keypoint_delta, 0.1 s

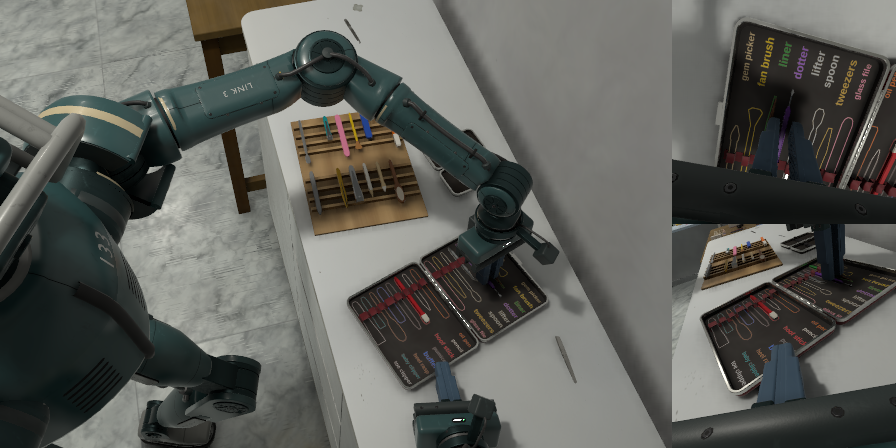R 167 929 321, -4 39 92, 100 -1 5, 0. L 256 934 490, 8 99 -11, -84 1 -54, 11. Base. Camera 1747, 1 85 53, 100 -1 0

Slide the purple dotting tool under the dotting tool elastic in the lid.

R500504500494503499503503500 L501501500492499496505499505 B500500500
